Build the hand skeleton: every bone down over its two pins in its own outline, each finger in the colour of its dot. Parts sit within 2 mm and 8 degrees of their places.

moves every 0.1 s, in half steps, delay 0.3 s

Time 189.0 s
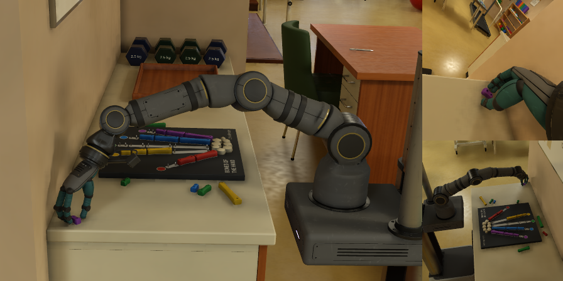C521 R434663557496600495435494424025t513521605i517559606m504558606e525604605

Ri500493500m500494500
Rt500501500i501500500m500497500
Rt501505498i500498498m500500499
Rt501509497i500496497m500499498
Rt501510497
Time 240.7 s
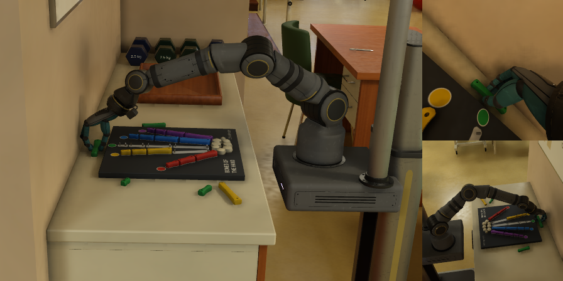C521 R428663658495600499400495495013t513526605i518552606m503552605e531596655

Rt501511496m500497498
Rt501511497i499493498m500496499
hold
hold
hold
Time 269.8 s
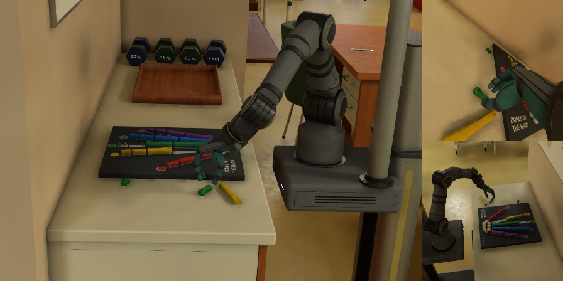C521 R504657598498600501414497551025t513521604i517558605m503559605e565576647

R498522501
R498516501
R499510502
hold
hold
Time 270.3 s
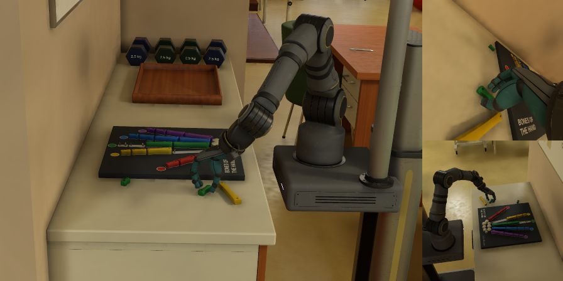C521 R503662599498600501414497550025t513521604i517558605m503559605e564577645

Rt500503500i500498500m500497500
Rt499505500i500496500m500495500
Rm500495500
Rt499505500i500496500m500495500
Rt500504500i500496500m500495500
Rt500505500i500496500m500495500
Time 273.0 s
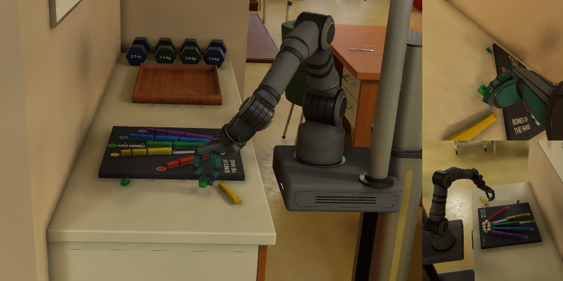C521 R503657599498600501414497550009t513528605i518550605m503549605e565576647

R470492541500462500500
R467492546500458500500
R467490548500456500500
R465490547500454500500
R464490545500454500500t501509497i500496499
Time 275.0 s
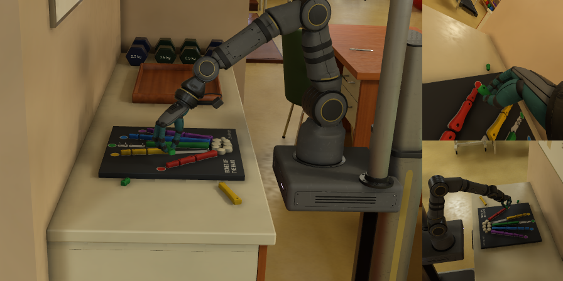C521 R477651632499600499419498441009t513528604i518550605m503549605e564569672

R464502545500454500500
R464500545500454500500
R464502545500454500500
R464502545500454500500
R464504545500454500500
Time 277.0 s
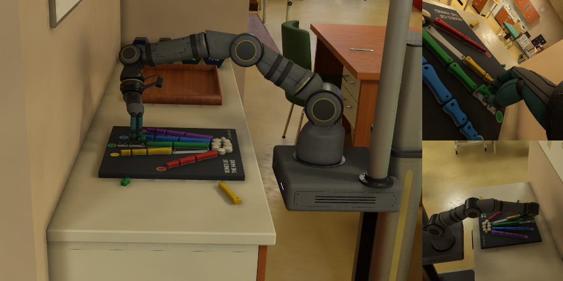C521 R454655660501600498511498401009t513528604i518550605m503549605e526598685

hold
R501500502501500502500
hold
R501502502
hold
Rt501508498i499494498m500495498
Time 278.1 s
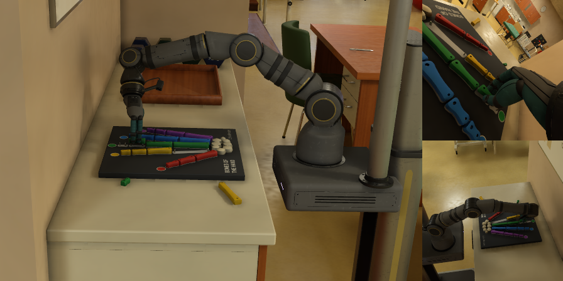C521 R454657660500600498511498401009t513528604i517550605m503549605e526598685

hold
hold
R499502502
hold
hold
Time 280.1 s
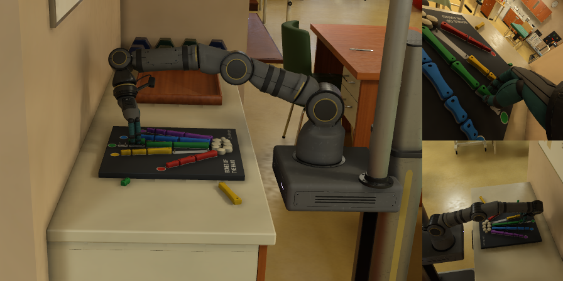C521 R454657659511599506518504402009t513528604i517550605m503548605e520609681

R500498500
hold
hold
hold
hold
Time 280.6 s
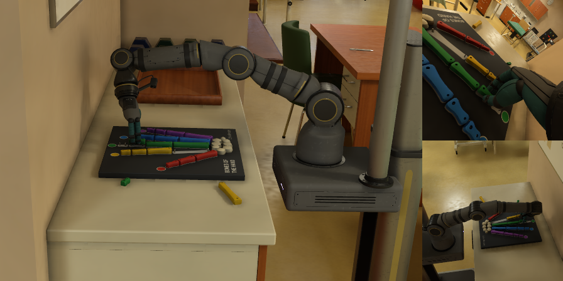C521 R454658660511599505514504401009t513528604i517550605m503548605e521607682

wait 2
R500500500499502502500
R502500499497502505500
R502500499498502507500
R502502501498502509500
R502502501500500508500
R502504501500500508500
hold
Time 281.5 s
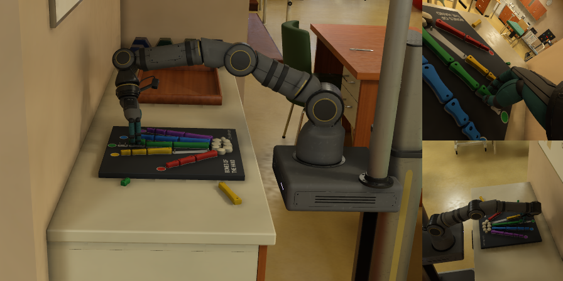C521 R454658659508600504513503401009t513528604i517549605m503548605e522604683

hold
R500500500
hold
hold
R500502500t499509498i500496499
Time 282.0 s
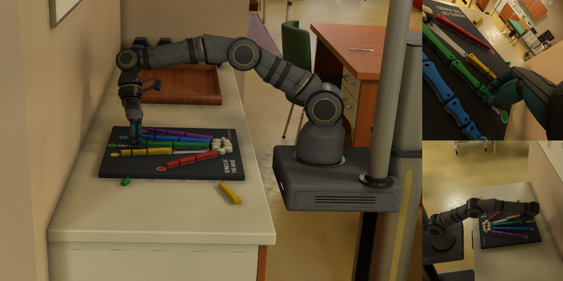C521 R454658659504600504512504401009t513528604i517549605m503548605e524600683

R500506500
R500508500
R500508500
hold
hold
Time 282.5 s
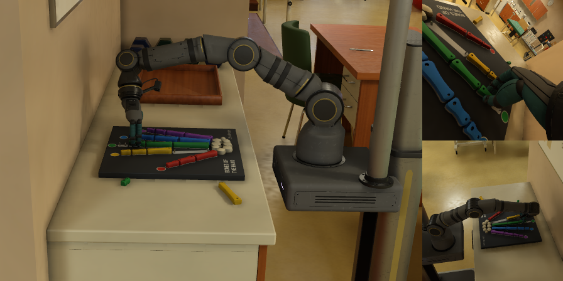C521 R454659659504600504512504401009t513527605i517549605m503548605e524600683

Rt500507498i500497499m501498499
R501500502t500502500i500499500m500499500
Rt500499500i500501500m500501500
R501498502t500499500i500502500m500502500
R500494500t500498500i500502500m500502500
R500486500t500498500i500503500m500503500
R499472498t500495500i500506500m500507500
R500464500i500505500
R500470500t500498499
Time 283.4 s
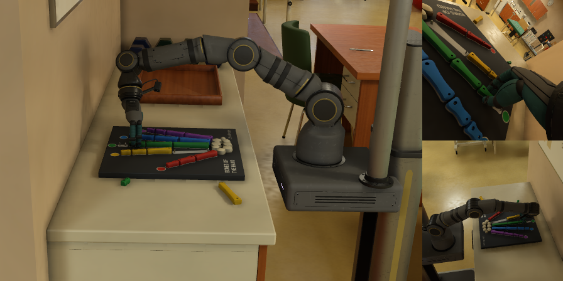C521 R454659659504600504512504401012t513525605i517551605m503550605e524601683

hold
hold
hold
hold
R499498496500508500500i500501500m500501500
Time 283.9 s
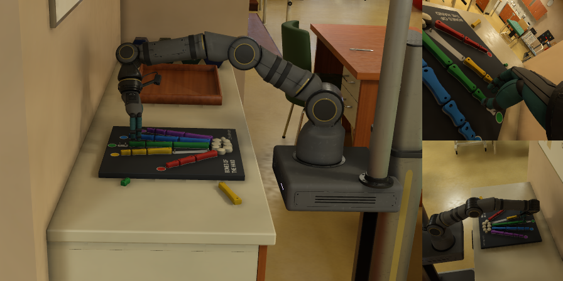C521 R454654659504600504513504401023t512521605i517556605m503557605e525600683

R499494490500516500500
R501492479498526501500
R503492472498532501500
R501494466498538501500
R503494464498542501500
R502492462499546502500
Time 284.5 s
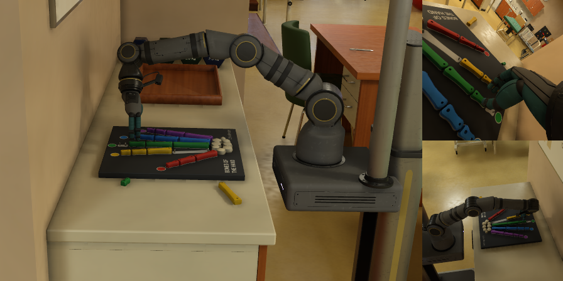C521 R454654658504600504507504400023t512522604i517557605m503558605e526597683

R504492460499546502500
R504494460499546502500e538458473
R503496458498546501500
R502496460499546502500
R502496460499546502500
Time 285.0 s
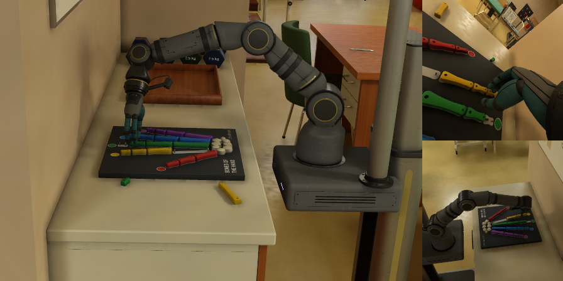C521 R455652650504600501475502403023t512522604i517557605m503558605e533588680

R502496460499544502500
R501496458501546502500
R501498458501546502500
R501498458501546502500
R502500462501546502500
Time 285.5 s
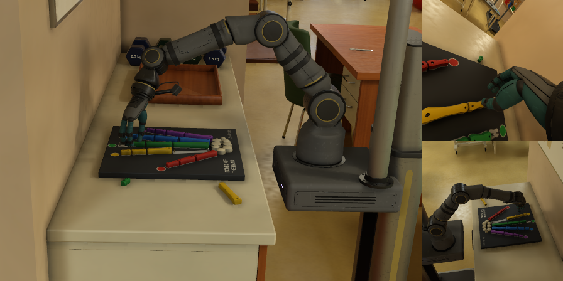C521 R455652641503600499445501417023t512522604i517557605m503558605e541581675

R502502462501546502500
R502502460501546502500
R504502460499546502500
R502500460499546502500
R502500460501546502500
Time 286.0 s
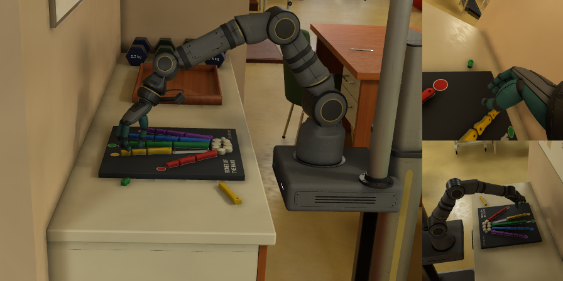C521 R456652633502600499420501440023t512522604i517557605m503558605e547577668

R501502458501546502500
R501502458501546502500
R504504460501546502500
R504502460501546502500
R504504460501546502500
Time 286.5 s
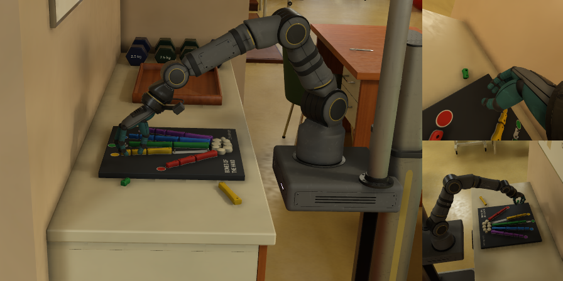C521 R457652625500600498406500466023t512522604i517557605m503558605e551578657

R501504458501546502500
R501506458501546502500
R501506458502546501500
R502506462502544501500
R501506466502540501500
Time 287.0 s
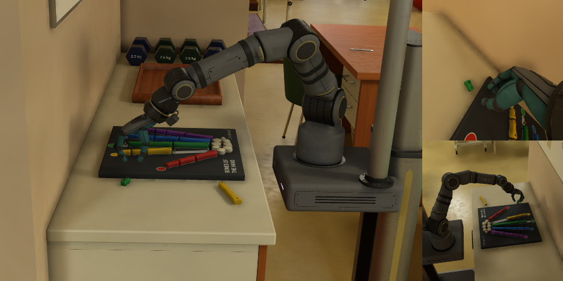C521 R458653615499600499400499501023t512522604i517557605m503558605e555583642

R501506473501534502500
R499506480501526502500
R499504488501516502500
hold
R500500500
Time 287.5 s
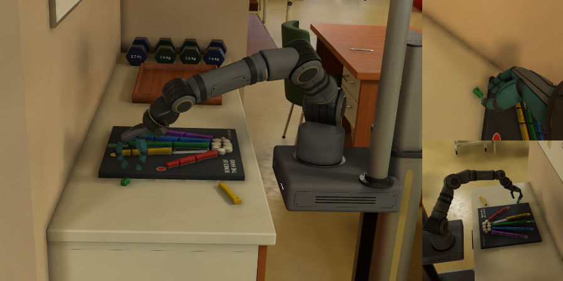C521 R458654607498600500405498532023t512522604i517557605m503558605e555593631

hold
hold
R491504505499500498500
R484508509
R480516510
R484520509
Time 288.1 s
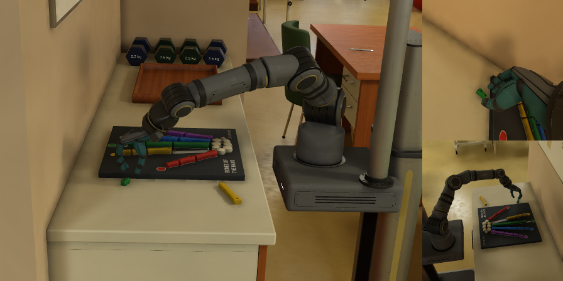C521 R458655605497600501408497538023t512522604i517557605m503558605e555596629

R491524505
R495526503
R499526504
R501522504
R501518502
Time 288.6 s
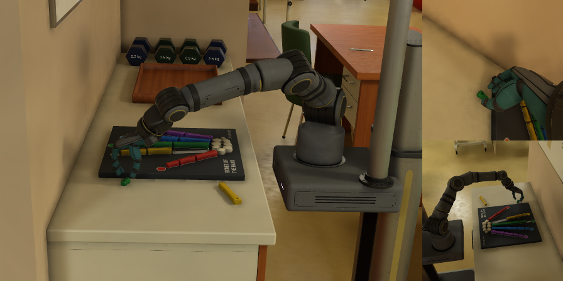C521 R455659606498600501408498538023t512522604i517557605m503558605e552598629

R499512502
hold
R499502502
hold
Rt500499500
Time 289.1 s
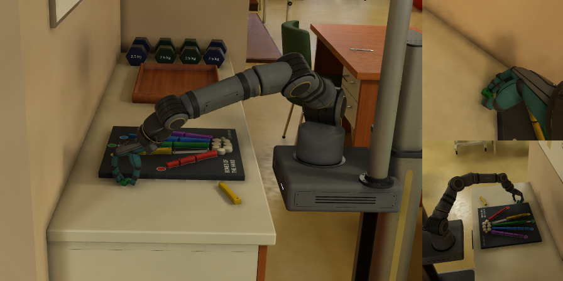C521 R455663606498600501408498538023t512522604i517557605m503558605e552600629

hold
Rt500502500i500498500m500497500
Rt500504500i500496500m500495500
Ri500496500m500495500
Rt500504500i500496500m500495500
Rt500504500i500496500m500495500
Ri500496500m500495500
Rt500504500i500495500m500495500
Rt500504500i500495500m500495500
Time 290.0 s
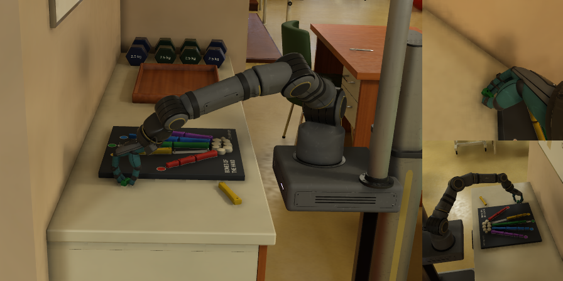C521 R455663606498600501408498538016t512524604i517553605m503553605e551600628

Rt500501500i500499500m500499500
Rt501505499i500498499m500499499
Rt501509497i500496498m500498498
hold
Rt501510497i500494498m501496498
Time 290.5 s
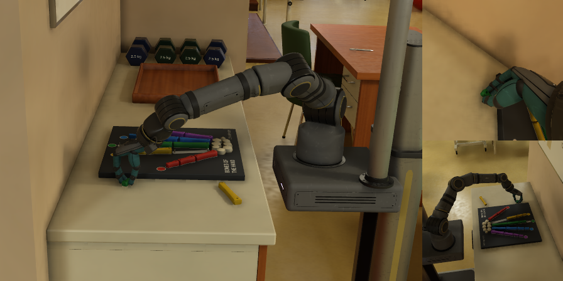C521 R455663606498600501408498538010t513526605i517549606m503548606e551600629

hold
hold
R499496502m500496499
R499482502e503486495
R499464502e503468495
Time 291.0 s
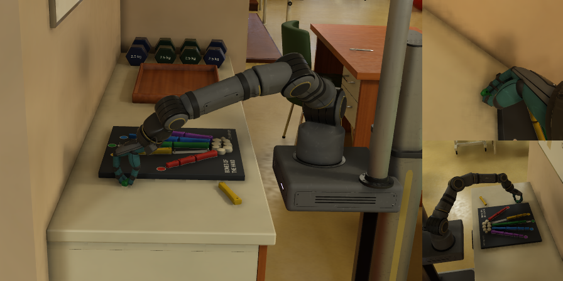C521 R455663606498600501408498538009t513527604i518549605m504548605e551600628

R501444502e503450497
R501434502e502442501
R501434502e501442502
R500440500e500444500
R501446502e500446500
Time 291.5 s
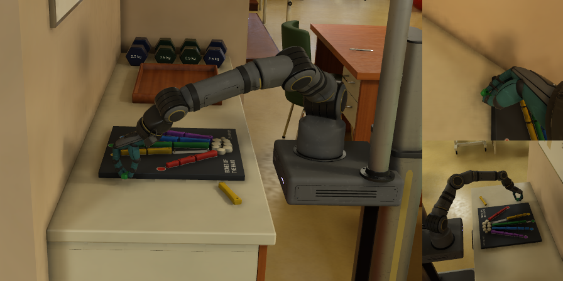C521 R455657606498600501408498538008t513527604i518549605m504548606e552596628

R499456502e499450498
R499470502e499464498
hold
hold
hold
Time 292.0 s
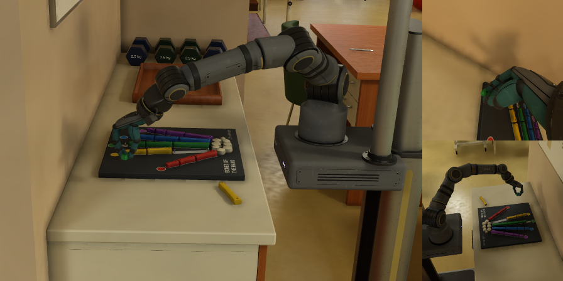C521 R455645606498600501408498538008t513527604i518549605m504548606e552584628

hold
hold
R500500508500494500500
R498500515500486500500
R496502524500476500500
R496504530500468500500
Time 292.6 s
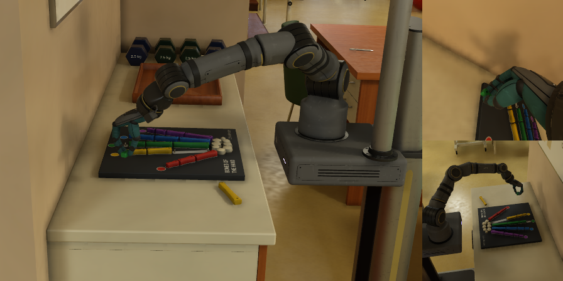C521 R455645606498600501408498538008t513527604i518549605m504548606e552582628

R493504537500460500500
R493504541500456500500
R493504543500454500500
R495504543500454500500
R495504543500454500500
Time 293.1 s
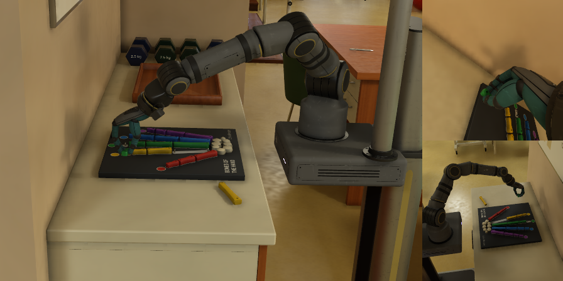C521 R454645612497600501402497519008t513527604i518549605m504547606e552576632

R495504543500454500500
R493504543500454500500
R493504543499454498500
R493504541500454500500
R493504541500454500500
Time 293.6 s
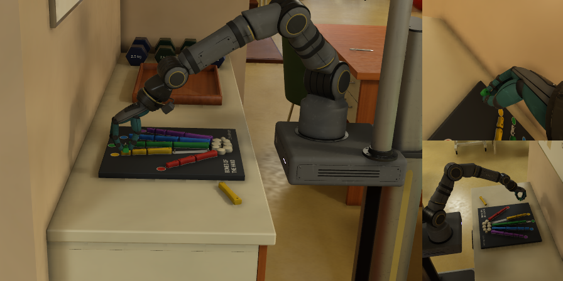C521 R453647620497600500401497486008t513527604i518549605m504547606e548567645

R492504539500454500500
R492502539500454500500
R493504541500454500500
R493504543500454500500
R493506543500454500500
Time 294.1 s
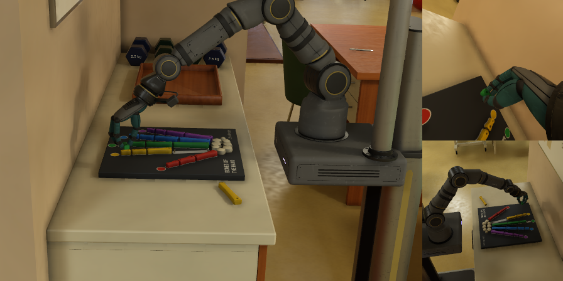C521 R451648628497600500410498457008t513527604i518549605m504547606e541564663

R493504543500452500500
R493506541500452500500
R493506541498454501500
R493506541498454501500
R494508541500454500500
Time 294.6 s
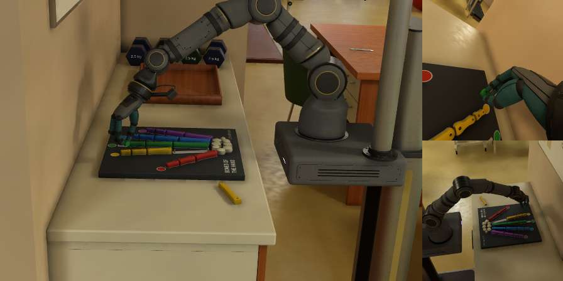C521 R449649637497600500431498427008t513527604i518549605m504547606e534568680

R494508541500454500500
R494508541500454500500
R494506541500454500500
R494506541500454500500
R494506541500454500500
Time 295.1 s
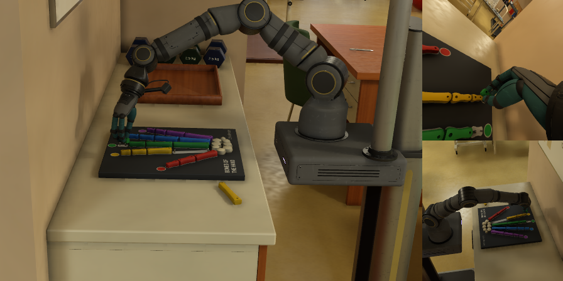C521 R447651645497600499459498409008t513527604i518549605m504547606e529576690

R494506539500454500500t500509498m500495498
R491504538501456502500
R493504535501460502500
R494504531500468500500
R498504523500474500500
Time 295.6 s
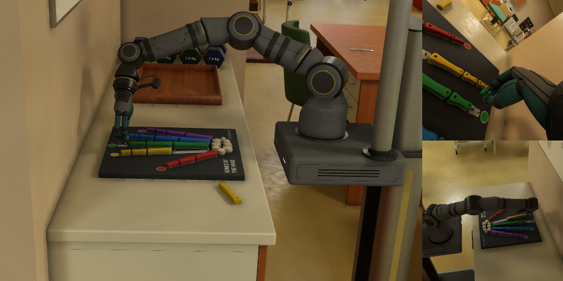C521 R446652653497600498489497401008t513527604i518549605m504547606e524587693

R500508515
R502512508500492500500
R501516504
R501516502
R500512500502500499500
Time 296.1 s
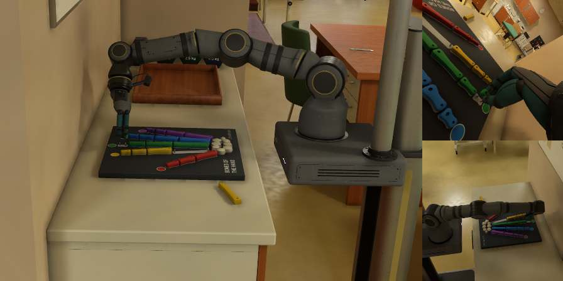C521 R445653659497600497512497401008t513527605i518548605m503547605e519598689

R500508500
hold
hold
hold
hold
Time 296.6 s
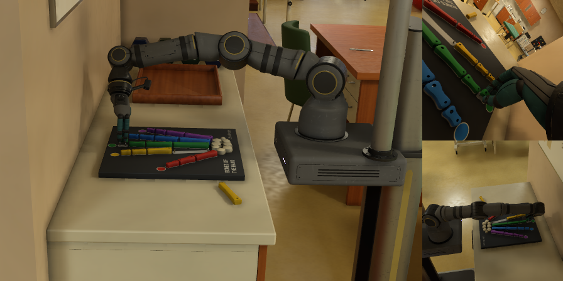C521 R445656659497600498513498401008t513527605i518548605m503547605e518600689

R500500500506500498500
R498500501514502498500i500496499
R498500499518502499500
R499498498521502501500
R499498498
R499498498
hold
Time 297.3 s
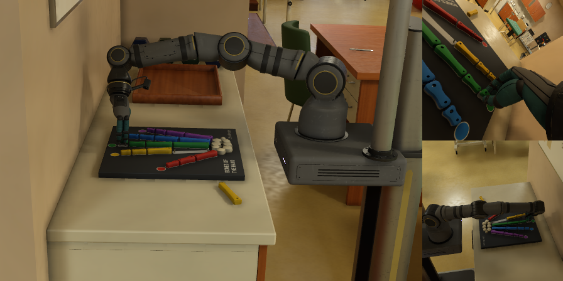C521 R445656659498600503512504401008t513527605i518549605m503547606e518600687

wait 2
R500500500
R501502502
R501504502
hold
R502504499
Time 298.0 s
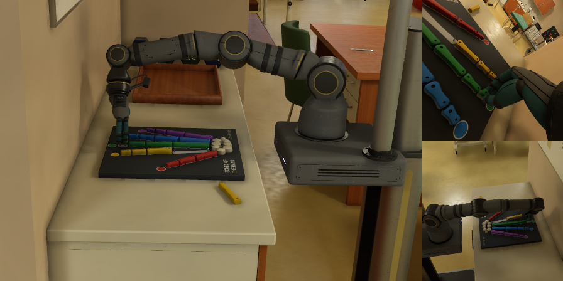C521 R445656659498600510512510401008t513527605i518549605m503547606e518599685

R502504499
R500504500
hold
hold
hold
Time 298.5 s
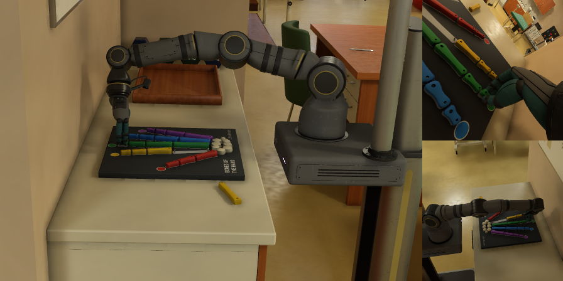C521 R445657659497600510512510401008t513527605i518548605m503547606e518599686

R501502502
R500506500
R501510502
R500508500
R501506502
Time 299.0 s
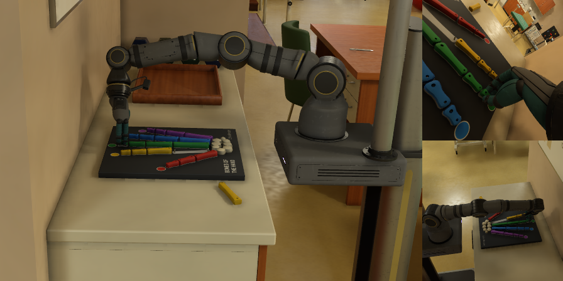C521 R445658659498600510512510401008t513527605i518548605m503547606e518599686

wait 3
R500500500t500505499i500498499m500498499
Rt500499500i500499500m500499500
R500498500i500501500m500501500
Rt500499500i500502500m500502500
R501492502t500498500i500503500m500503500
R501484502t500497500i500503500m500503500
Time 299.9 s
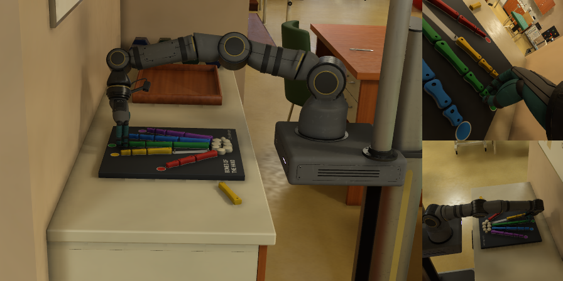C521 R445659659497600510512510401010t513526605i518549605m503547606e518600686

R501472502t500494500i500506500m500508500
R501466502t500497500
R501472502t500499500
hold
hold
hold
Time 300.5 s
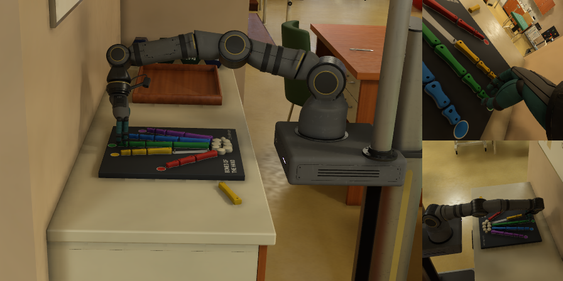C521 R445655659498600510512510401021t513521605i518555605m503554606e518598686

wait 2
Re500508506
Re499514513
Re497520519
Re497520519
R500498500e496522518
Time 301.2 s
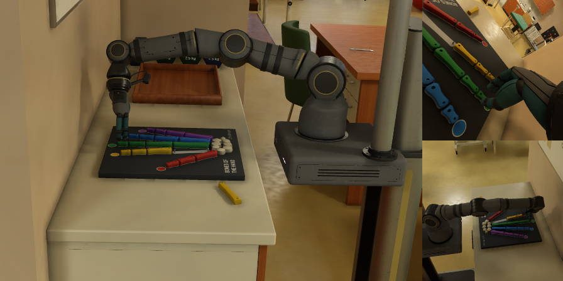C521 R445654659497600510512510401023t513521605i518556605m503557606e518598685

Re498522515
Re498524515
Re497524513
R502498499i500501500m500501500e500524515
R512496491500506500500t500498500i500502500m500502500e508508539
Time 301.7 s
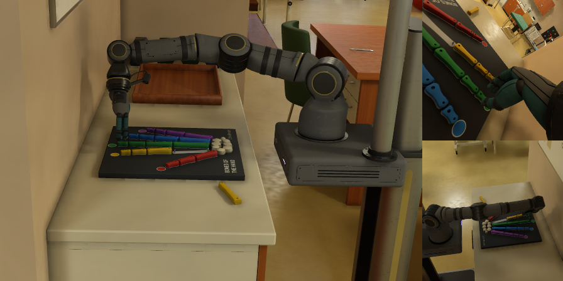C521 R445654659498600510512510401023t513521605i518556605m503557606e518602689

R527490478500514500500e519490563
R546486463498526501500e532472589
R565486447496534499500
R580486435494540500500
R588488428494544500500
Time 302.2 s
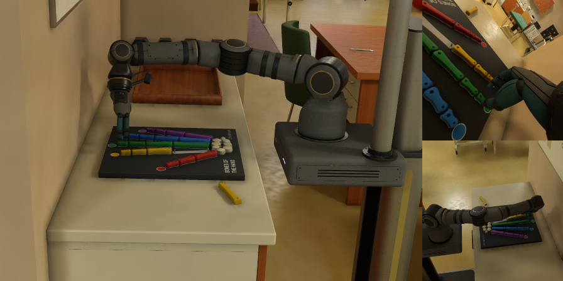C521 R446653657498599510509510401025t513520605i518558605m503558606e519605695

R594492425494546500500
R594496425493546498500
R593500423493546498500e544422511
R593502423494546500500e542412487
R593502421494546502500e543396461
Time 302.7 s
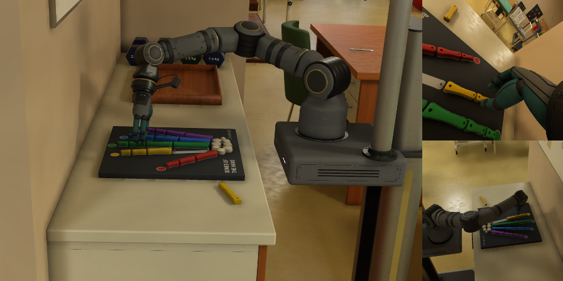C521 R462650645499600508481508402026t512520605i518558605m503558606e529595712

R596502424494546502500e552378430
R596504424494546500500e563368394
R594506427494546500500e579368356
R585508431494544502500e591388339
R576508438497540503500e598418343
